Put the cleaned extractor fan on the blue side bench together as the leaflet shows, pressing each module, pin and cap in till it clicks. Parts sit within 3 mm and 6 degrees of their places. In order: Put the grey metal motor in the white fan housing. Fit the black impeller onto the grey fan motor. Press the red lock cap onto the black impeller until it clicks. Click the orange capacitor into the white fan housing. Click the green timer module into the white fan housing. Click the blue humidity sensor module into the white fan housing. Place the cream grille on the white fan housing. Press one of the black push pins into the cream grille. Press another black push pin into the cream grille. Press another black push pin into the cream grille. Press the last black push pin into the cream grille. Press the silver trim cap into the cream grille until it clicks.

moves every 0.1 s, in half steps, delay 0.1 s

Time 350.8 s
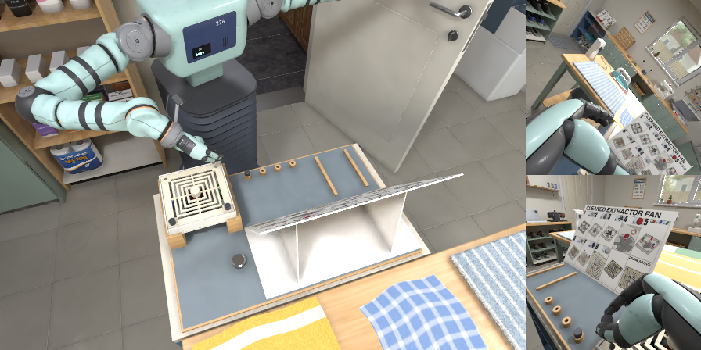C554 R467658379550577540563499422004t513526604i514549605m506538553e358629398 L593590473441510420424460551081t513510603i518411604m503411605e567629562

R490516497
R498504500
hold
R498498502
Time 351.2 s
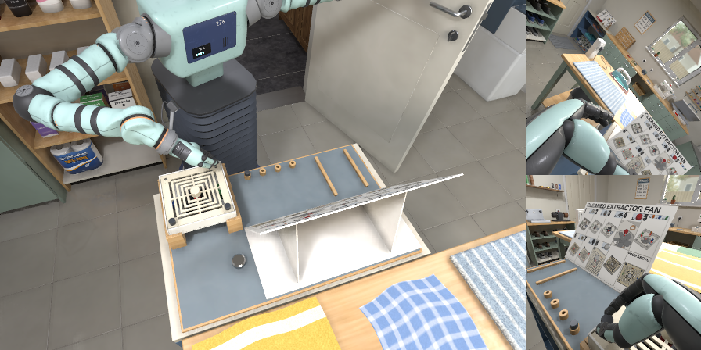C554 R466661378550577540563500423004t513526604i514549605m506538553e358630398 L593590473441510420424460551081t513510603i518411604m503411605e567629562

R498498502500498500500
hold
R500498502499500504500
R501500504497500508500
R501504504495500507500
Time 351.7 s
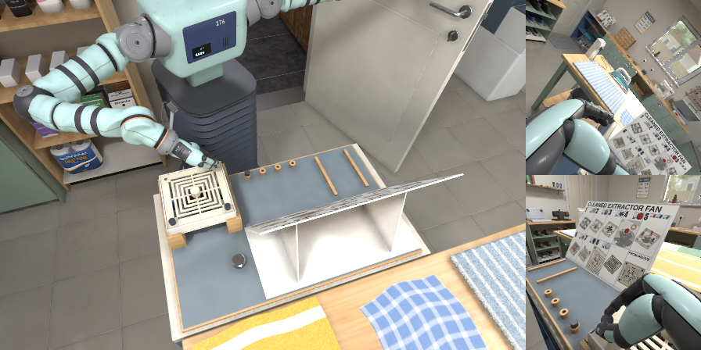C554 R466661378548578540564501423004t513526604i514549605m506538553e359630397 L593590473441510420424460551081t513510603i518411604m503411605e567629562

R499508504
R498510502
R498512500
R498512500
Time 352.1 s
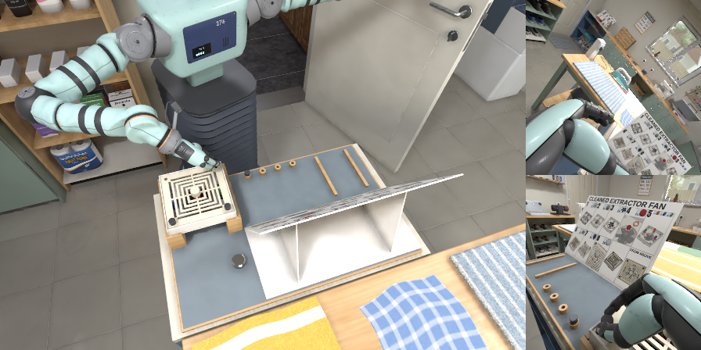C554 R467664379546580539564501423004t513526604i514549605m506538553e359631397 L593590473441510420424460551081t513510603i518411604m503411605e567629562

R498512502
R498514502
R498514502
R496514501
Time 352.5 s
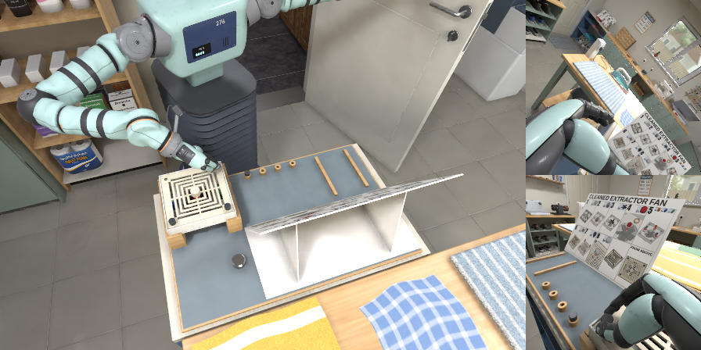C554 R467666379546580539564501423004t514527604i514549605m506538553e359633397 L593590473441510420424460551081t513510603i518411604m503411605e567629562

R496516501
R498514502
hold
R498506502
